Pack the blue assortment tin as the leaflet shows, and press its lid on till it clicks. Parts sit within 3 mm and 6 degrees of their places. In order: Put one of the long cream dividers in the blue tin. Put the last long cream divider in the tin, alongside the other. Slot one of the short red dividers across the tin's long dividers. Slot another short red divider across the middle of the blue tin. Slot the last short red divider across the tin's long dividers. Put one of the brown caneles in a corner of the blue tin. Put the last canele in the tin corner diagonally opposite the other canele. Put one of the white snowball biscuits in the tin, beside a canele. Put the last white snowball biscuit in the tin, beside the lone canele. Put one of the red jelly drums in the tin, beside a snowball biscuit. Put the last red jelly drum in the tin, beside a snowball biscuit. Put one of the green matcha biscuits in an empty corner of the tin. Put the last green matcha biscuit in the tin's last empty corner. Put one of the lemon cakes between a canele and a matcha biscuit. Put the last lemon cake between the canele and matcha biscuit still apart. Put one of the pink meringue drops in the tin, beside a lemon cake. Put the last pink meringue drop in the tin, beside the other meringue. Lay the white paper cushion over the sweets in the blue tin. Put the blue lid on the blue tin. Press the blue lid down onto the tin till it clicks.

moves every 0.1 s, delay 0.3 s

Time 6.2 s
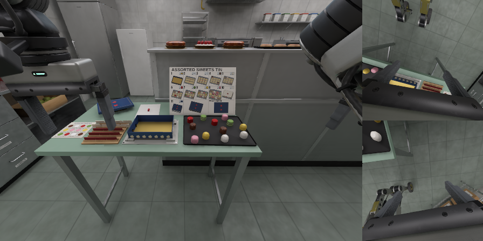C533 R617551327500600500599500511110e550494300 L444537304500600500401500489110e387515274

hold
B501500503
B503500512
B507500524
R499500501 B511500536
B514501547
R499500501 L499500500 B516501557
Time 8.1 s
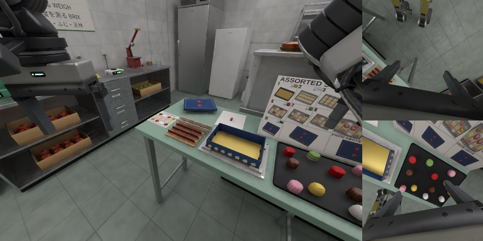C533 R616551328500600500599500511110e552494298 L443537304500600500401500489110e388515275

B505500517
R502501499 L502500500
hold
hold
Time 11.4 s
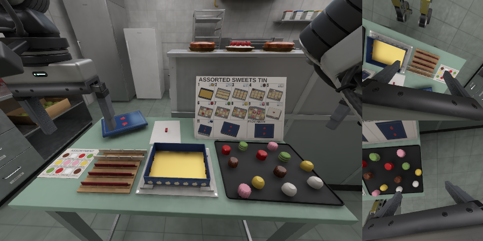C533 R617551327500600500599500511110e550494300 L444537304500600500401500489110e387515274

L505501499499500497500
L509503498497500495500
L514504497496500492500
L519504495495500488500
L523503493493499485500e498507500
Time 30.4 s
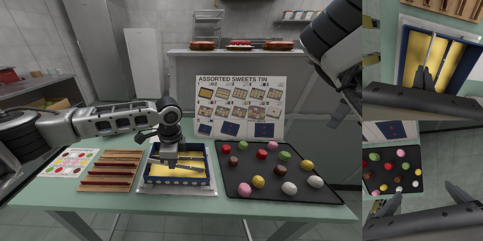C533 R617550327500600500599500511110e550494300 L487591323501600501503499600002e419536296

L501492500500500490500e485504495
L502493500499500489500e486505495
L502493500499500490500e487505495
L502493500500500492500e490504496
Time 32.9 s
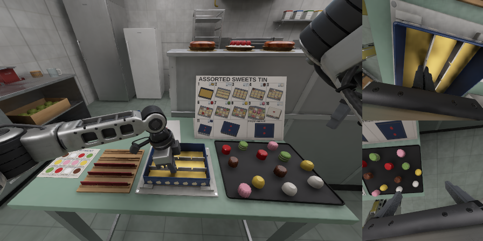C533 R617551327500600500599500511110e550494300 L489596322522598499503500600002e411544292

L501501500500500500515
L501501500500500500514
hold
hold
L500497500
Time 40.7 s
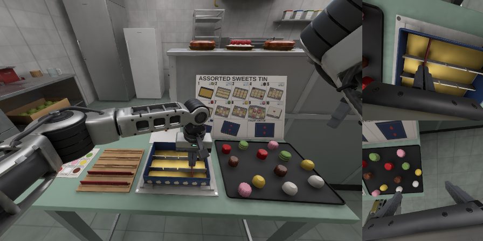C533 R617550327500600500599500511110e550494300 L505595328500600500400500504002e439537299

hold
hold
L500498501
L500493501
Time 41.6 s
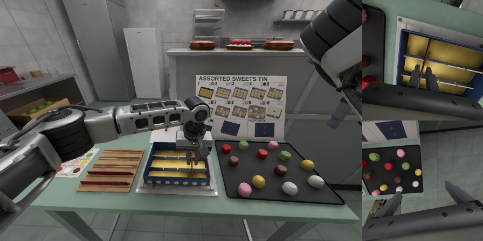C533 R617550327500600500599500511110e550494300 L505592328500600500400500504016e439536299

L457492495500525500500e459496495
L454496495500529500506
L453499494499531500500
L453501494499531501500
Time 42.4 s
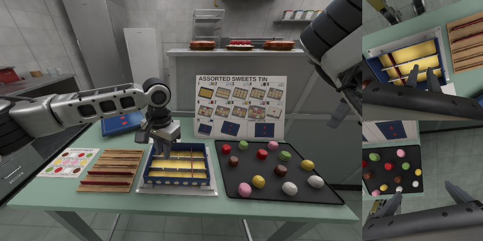C533 R617550327500600500599500511110e550494300 L478580324500600500418500558022e412530294

L453502494500531501500e467498475
L454505494499531501500
L456510495499530500500
L460513496500527500500
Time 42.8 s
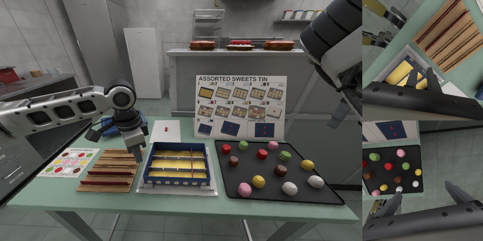C533 R617550327500600500599500511110e550494300 L457580322500600501453499588022e395531284

L471513496500517501500
L483510498500508501500
L493505499
hold
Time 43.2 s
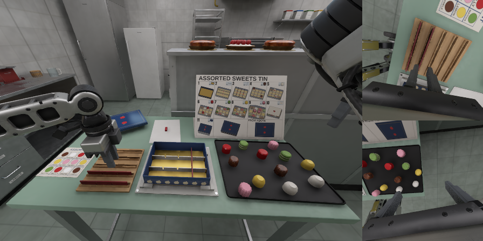C533 R617550327500600500599500511110e550494300 L438583319500600500495500600022e383533273

L500500500
hold
L500501500
L500505500
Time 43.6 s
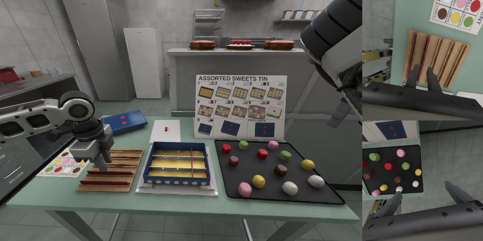C533 R617550327500600500599500511110e550494300 L434586319500600500502500600022e381534270

L500511499
L500516499
L500518500
L500515500
L501509500500500499500
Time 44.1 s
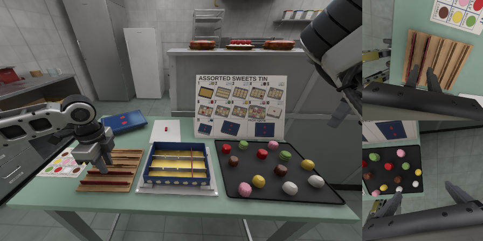C533 R617550327500600500599500511110e550494300 L434589318500600500502500600022e381535270

L500504500
hold
hold
L500500500500500500478
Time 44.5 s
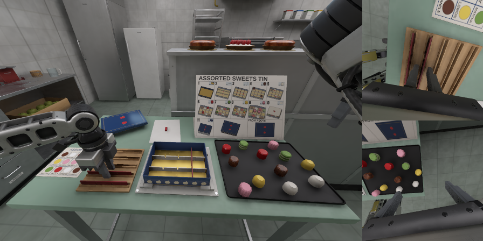C533 R617550327500600500599500511110e550494300 L434594318500600500502500600022e381538269

hold
hold
hold
hold
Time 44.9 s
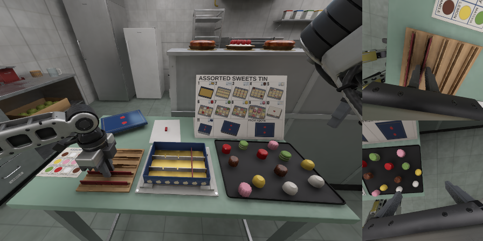C533 R617550327500600500599500511110e550494300 L434595318500600500502500600002e381538269

hold
L500494500
L501486500
L501474500e500487501
L503466500500498500500e502482504
L514469502500489500500
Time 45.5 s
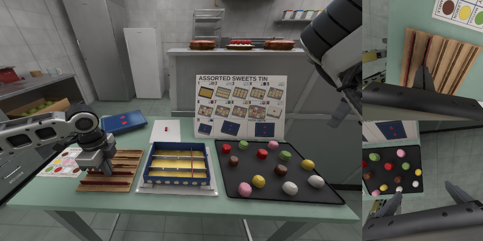C533 R617550327500600500599500511110e550494300 L434594318500600500502500600002e381538269

L526478504500479500500
L533488506499473500500
L537495507499471500500
L538499507500470500500
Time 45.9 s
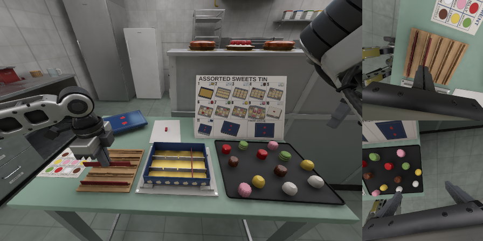C533 R617550327500600500599500511110e550494300 L436582319500600500495500600002e382532271

L538501506501470500500
L538501506501470500500
L537500506500470500500
L537500506500470500500e531495518
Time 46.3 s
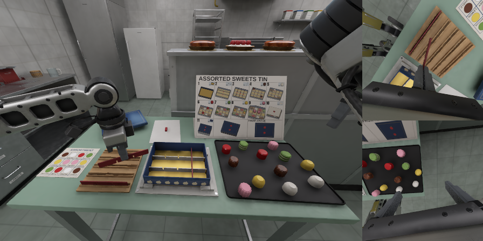C533 R617550327500600500599500511110e550494300 L452578321500600499454500589002e392531282

L537500506500470499500
L538501506500470499500
L537503506500471500500
L537505506500472500500
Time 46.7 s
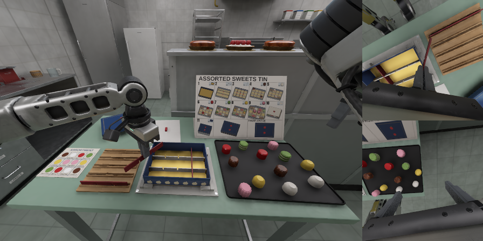C533 R617550327500600500599500511110e550494300 L468579324499600500420500560002e405530290

L535506506501474500500
L526506504501482500500
L517504503500492499500
L508502502500497499500
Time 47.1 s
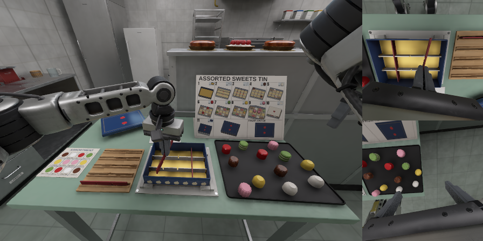C533 R617550327500600500599500511110e550494300 L484580327500600499402500521002e419530296

hold
hold
hold
L500502500500501500500
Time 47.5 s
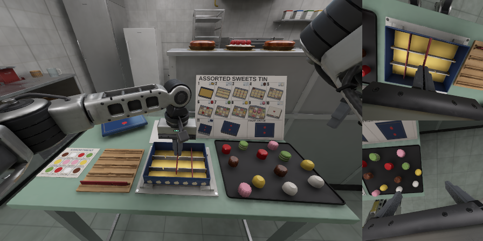C533 R617550327500600500599500511110e550494300 L492581328500600499400500503002e427531298

L499504500
L499507500
L499510500
L500515499e499504500
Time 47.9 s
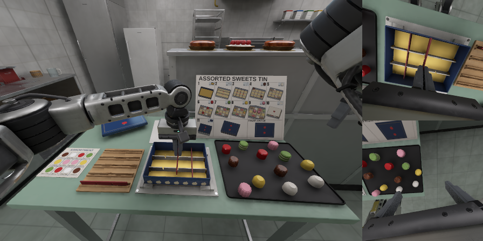C533 R617550327500600500599500511110e550494300 L492582328500600500400500504002e427531298

L500518499
L500518500
L499516500
L500513500
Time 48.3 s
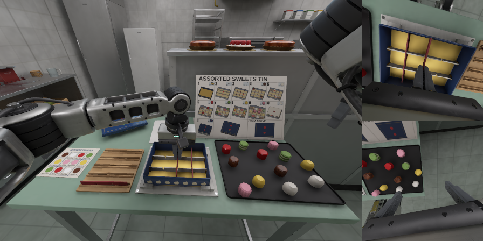C533 R617550327500600500599500511110e550494300 L492587328500600500400500504002e427533298

L500510500
L500506500
hold
hold
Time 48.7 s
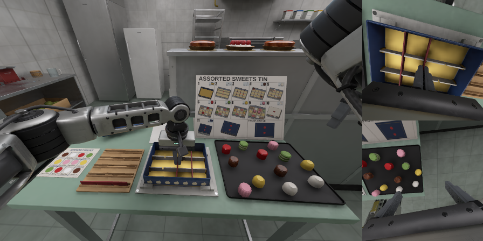C533 R617550327500600500599500511110e550494300 L492594328500600500400500504002e427536298

L500501500500500500515
L500501500500500500514
hold
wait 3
L500496500
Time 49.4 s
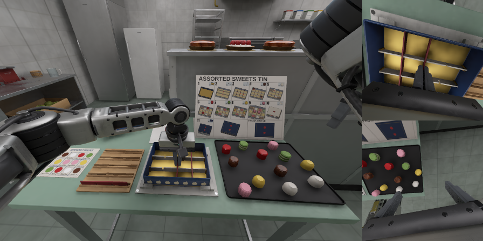C533 R617550327500600500599500511110e550494300 L492594328500600500400500504003e427537298

L500490500
L500480500
L500469500
L492468498500505501500
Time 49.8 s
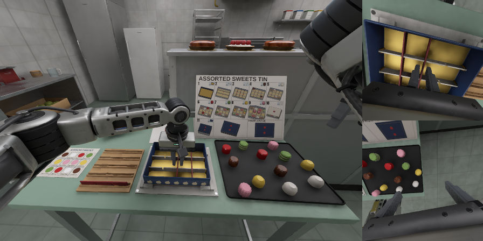C533 R617550327500600500599500511110e550494300 L492594328500600500400500504016e427537298

L478476493500514501500
L467486490500522500500e466492491
L463493489500527500500e462496488
L462497488499530500506e463498486
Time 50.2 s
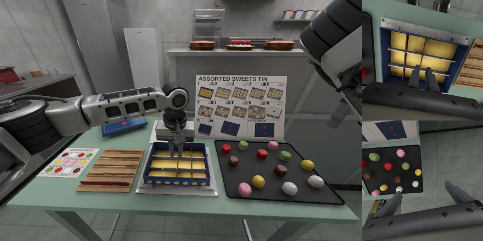C533 R617550327500600500599500511110e550494300 L490582328500600500400500510016e425531298

L462500487499530500500
L462500487500530500500
L462501487500531501500
L462501488500531501500
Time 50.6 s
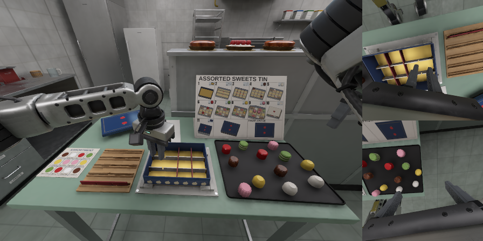C533 R617550327500600500599500511110e550494300 L474579322500600500413500549022e410529293

L462501488499530500500
L462502488499530500500
L462504488500531501500
L464507489500530501500
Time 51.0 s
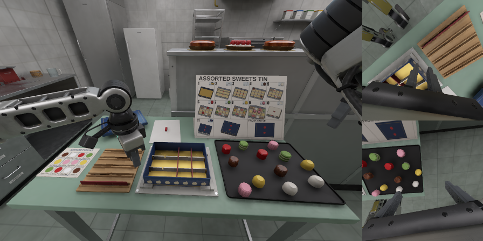C533 R617550327500600500599500511110e550494300 L457579317500600501443500582022e395531284

L466511489500529500500e477502473
L471513491500523500500
L479511494500513500500
L489507497499505500500
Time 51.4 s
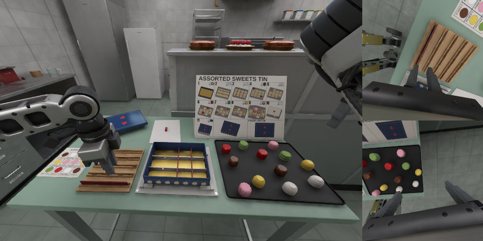C533 R617550327500600500599500511110e550494300 L441581312500600500485500599022e383533273

hold
L499500499500500501500
hold
L500500500
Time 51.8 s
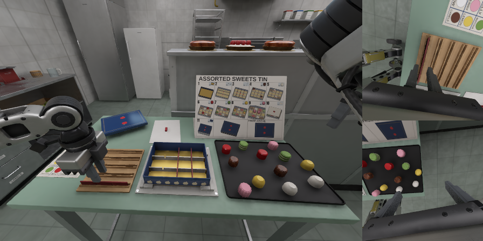C533 R617550327500600500599500511110e550494300 L433586309501600500502500600022e377534264

L500503500
L501509500
L501515500
L501519500
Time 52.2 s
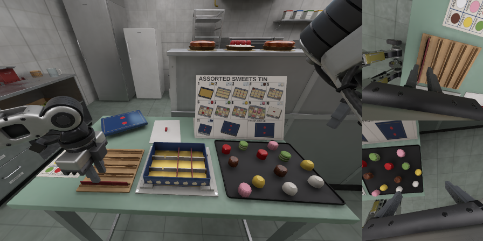C533 R617550327500600500599500511110e550494300 L433586309500600500502500600022e377534264

L500518500
L500513501
L500507500
hold
